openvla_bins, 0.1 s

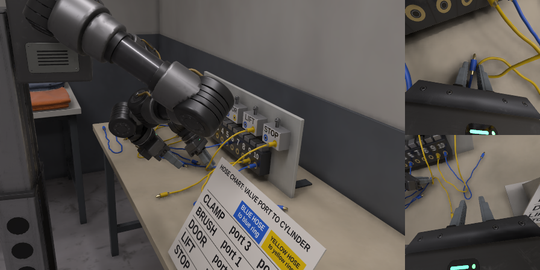R -79 77 1123, 62 56 55, 42 35 -84, 30. L 33 116 1511, 59 80 11, -29 34 -90, 21. Base. Camera 687, 3 -93 -37

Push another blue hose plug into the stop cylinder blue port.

128 128 128 128 128 128 69 128 128 128 129 128 127 47 128 128 128
